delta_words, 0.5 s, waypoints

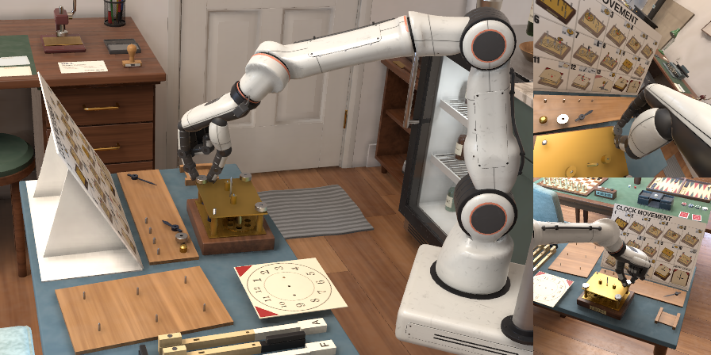R -83 810 1616, 1 100 0, -93 1 38, 5, tips 16 49 175, 22 86 178, 10 64 89, -15 61 79, -31 60 72. Base. Camera 913, 3 45 89, 100 -7 0

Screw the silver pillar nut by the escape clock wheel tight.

R down 2 near 3 tipaway 0 open 5t500496500i500504499m500500500r500500500l501500500 B500500500
